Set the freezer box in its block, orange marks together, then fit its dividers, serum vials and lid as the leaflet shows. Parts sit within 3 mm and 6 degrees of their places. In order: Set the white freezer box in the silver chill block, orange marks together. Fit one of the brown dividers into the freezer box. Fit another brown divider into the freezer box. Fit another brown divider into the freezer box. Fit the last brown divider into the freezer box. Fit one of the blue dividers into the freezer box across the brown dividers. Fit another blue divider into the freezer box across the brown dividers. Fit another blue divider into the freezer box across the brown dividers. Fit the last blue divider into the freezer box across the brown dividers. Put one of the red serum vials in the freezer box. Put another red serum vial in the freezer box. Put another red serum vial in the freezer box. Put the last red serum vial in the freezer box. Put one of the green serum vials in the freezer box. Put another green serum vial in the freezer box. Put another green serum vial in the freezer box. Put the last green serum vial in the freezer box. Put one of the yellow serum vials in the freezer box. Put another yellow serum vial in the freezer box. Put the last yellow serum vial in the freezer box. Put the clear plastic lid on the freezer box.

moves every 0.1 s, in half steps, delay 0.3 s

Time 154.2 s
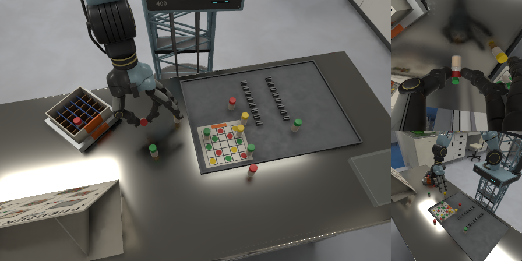C559 R460660352510596475593500537014t500479675i530601674m500517678r470598675e436502439

R492502513475486486500i500506497m500496498r500507497
R494502511475486484500t500502499i500507496m500497499r500507496
R496502511475486484500i500506497r500507496
R494502511477486485500t500503499m500494498r500504498
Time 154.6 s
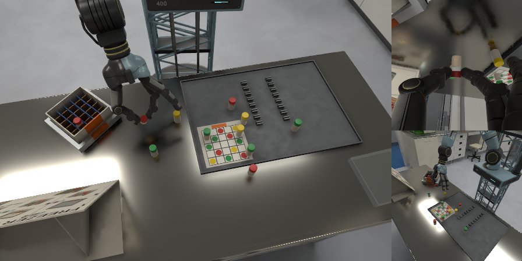C559 R459660355522588458588500547015t500479676i530601673m500517678r470600673e421505448

R495502509481488485500t500504499i500499500m500493498r500499500
R495502509481490485500i500495503m500492497r500495503
R493502509482490487500t500505499i500494503r500494503
R497506509484490488500i500495503m500494498r500495503
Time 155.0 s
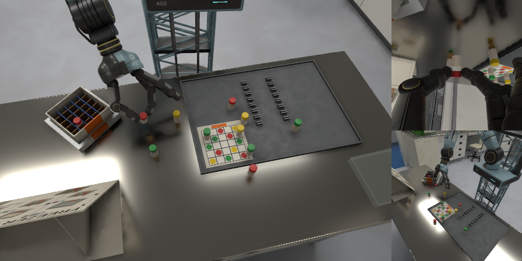C559 R458660357536577447583500556015t500479676i530609669m500518678r470609669e399517459

R497510507486490488500t500504498i500497501r500497502
R497514507488490488500t500503499i500501500m500496499r500501500
R495516507488492488500i500505498r500504498
R497520505489494492500t500502499i500507496m500497499r500506496
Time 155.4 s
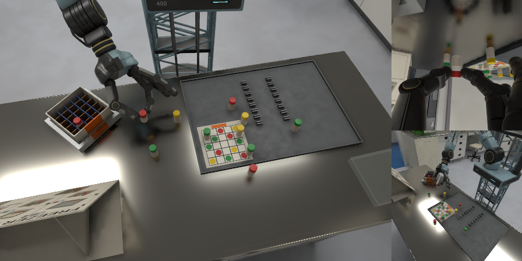C559 R457660359547566441578500562014t500479676i530603672m500517678r470603672e379536472

R500528502i500506496r500506496
R504530499i500505496r500506496
R504526499500500498500i500504497r500505497
R500514502i500502499m500496498r500503498
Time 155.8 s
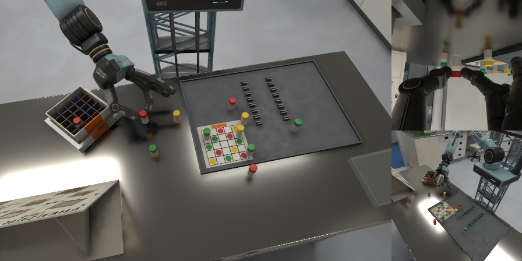C559 R456663360555557439574500567015t500479676i530606671m500517678r470606671e364561483

R498506502r500501500
Ri500499501r500499501
Rm500496499
Rt500503499m500495499
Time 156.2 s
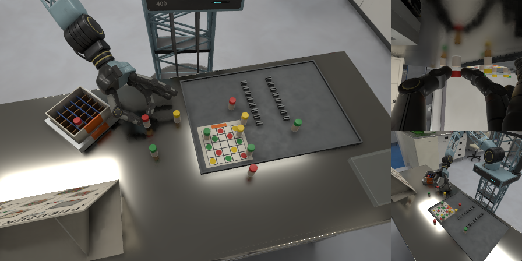C559 R457668360556556439574499567015t500479676i530612667m500517678r470612667e362566481

R500502500t500504499i500498501r500498501
R500510500i500497502
R500514500t500503499r500498501
R502512498i500499500m500496498
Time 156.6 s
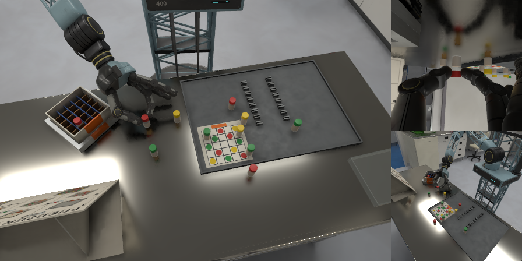C559 R457668360556556439574500567015t500479676i530611667m500517678r470611668e363566481

R502508498i500501499r500501500
R502504500r500501499
Rt500501500i500501500m500498500
Rt500499500i500499501m500500501r500499500
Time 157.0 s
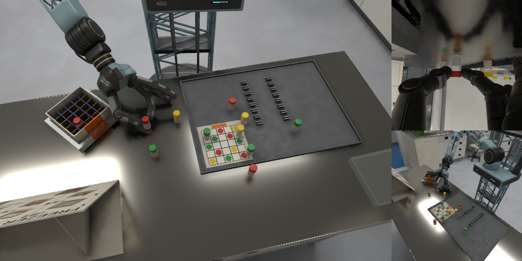C559 R457671360556556439574500567015t500479676i530608669m500517678r470609669e362567480

hold
Rt500499500m500501500
Rt500499500
Rt500498500m500502499
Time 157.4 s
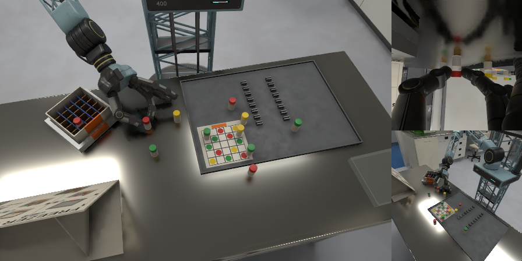C559 R457671360556556439574500567016t500479676i530609668m500518678r470609668e362566479

Rt500495500i500502499m500506500r500502499
Rt500494500i500509494m500507500r500508494
Ri500512491m500506500r500511492
Ri500511491r500511492
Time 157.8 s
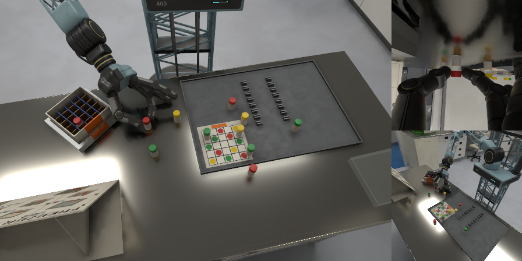C559 R457671360556556439574500567018t500477676i530608669m500519678r470609668e363566479

Ri500508493r500508494
Ri500505496r500505496
R500488500
R502468502i500502499
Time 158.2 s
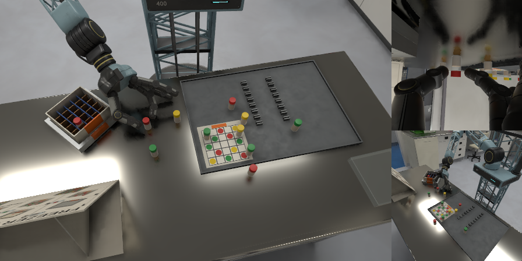C559 R457671360556556439574500567031t500472676i530619662m500526678r470619661e362566479

R502462502505502503500r500501499
R502470500509506507500
R504480497511508508500
R504482497512508510500e562398456
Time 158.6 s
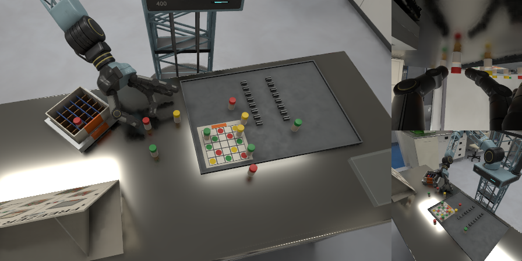C559 R457668360556556439574500567031t500471676i530624657m500526678r470624658e363565480

R502482498512508510500e565404460
R502486498514508512500e581392451
R506490497516510514500e592394443
R504496497518512513500e596404442
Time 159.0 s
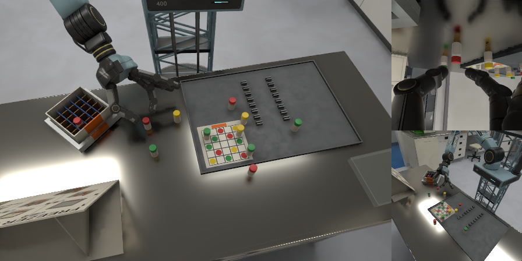C559 R458663359550563440577499564032t500471676i530625657m500526678r470624657e373545474

R500496498518512513500
R505496495518510513500
R504496497520512513500
R502494498523514515500
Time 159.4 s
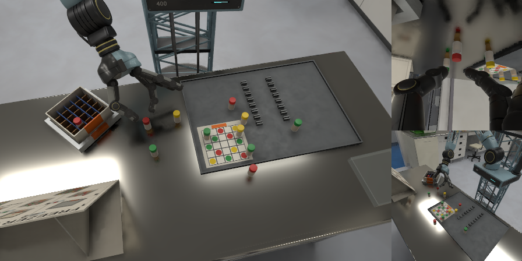C559 R457662359539574445582499557032t500471676i530625657m500526678r470624657e391524463

R504494497525514514500
R503494495526514514500e609452457
R503496493529516516500e595464459
R505494493533518515500
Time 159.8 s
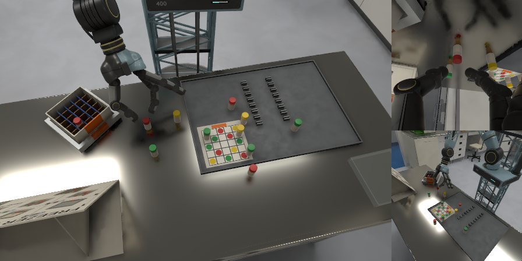C559 R458661359528584453587499550032t500471676i530625657m500526678r470624657e412509453

R505494493537520517500e558490457
R503496493537520515500
R501498494534518513500
R501498496530516510500
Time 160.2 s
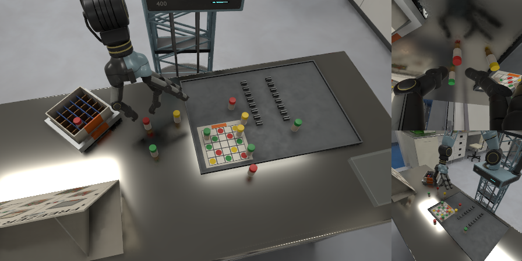C559 R459660358514594469592499539032t500471676i530625657m500526678r470625657e431501445

R501498496522512509500
R502498498515508506500
R502500498510506502500
R498502498508504501500
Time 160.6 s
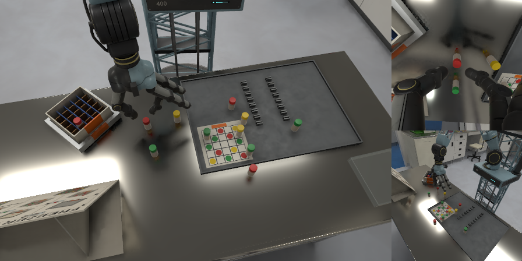C559 R459659358503600491596499527032t500471676i530625657m500526678r470625657e438502436

hold
hold
hold
hold
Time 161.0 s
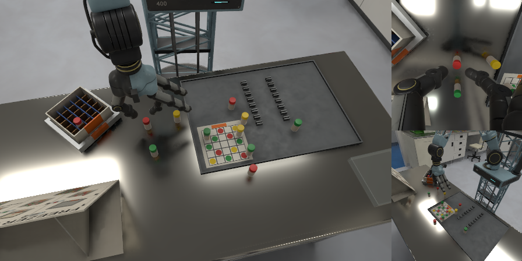C559 R459659357501600500598500522032t500471676i530625657m500526678r470625657e439504432

R502516500
R504532497
R504540497
R504536499
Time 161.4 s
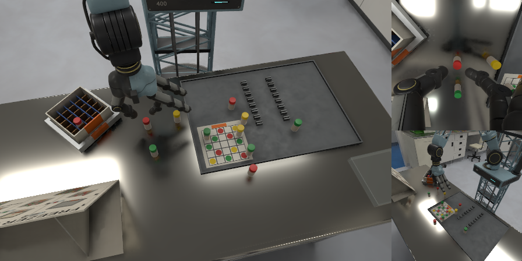C559 R459659357500600500598500522032t500471676i530625657m500526678r470625657e438504432

R502526502498498502500
R502516502
hold
R498502500t500502500m500498500
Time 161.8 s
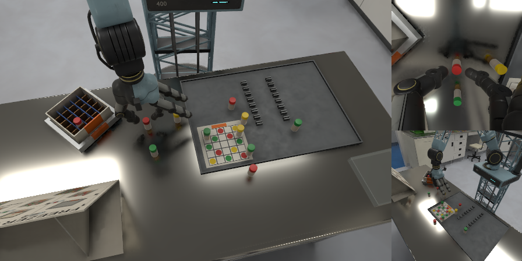C559 R459667357500600501598499522032t500471676i530625657m500526678r470625657e438508427

Rt500505500m500495500
Rt500509500m500495500
Rt500505500m500495500
Rt500505500m500495500
